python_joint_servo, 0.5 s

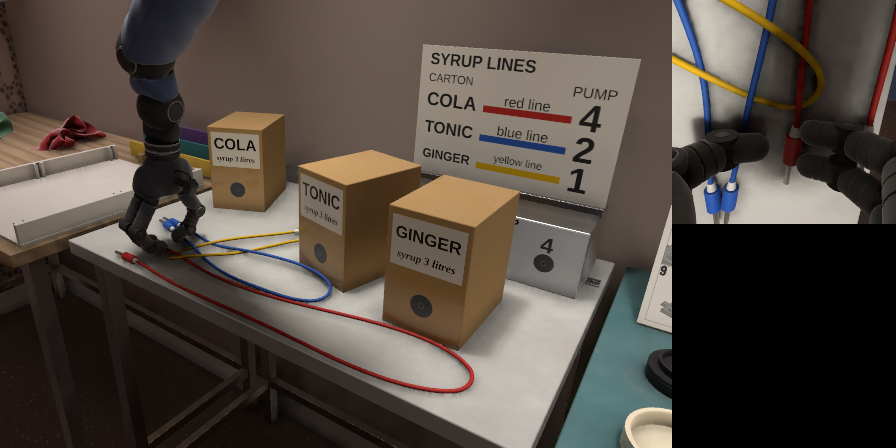R joints 115 -8 -117 108 -48 14 9, 536 277 863, -4 10 -99, -96 -29 1, 23, tips 0 -24 159, 15 22 160, -15 22 160. Torso joints 631. Base. Camera 312 -643 1295, 51 76 -40, 84 -55 2
arm.servo_j([2.003, -0.142, -2.043, 1.882, -0.832, 0.246, 0.160])
arm.gripper.move(0.023)
arm.move_thumb(0.000, -0.024, 0.159)
arm.move_index(0.015, 0.022, 0.160)
arm.move_middle(-0.015, 0.022, 0.160)
torso.move(0.631)
base.move(0.000, 0.000, 0.000)

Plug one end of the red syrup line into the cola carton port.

arm.servo_j([2.056, -0.123, -2.003, 1.987, -0.830, 0.230, 0.195])
arm.gripper.move(0.024)
arm.move_thumb(0.000, -0.024, 0.158)
torso.move(0.629)
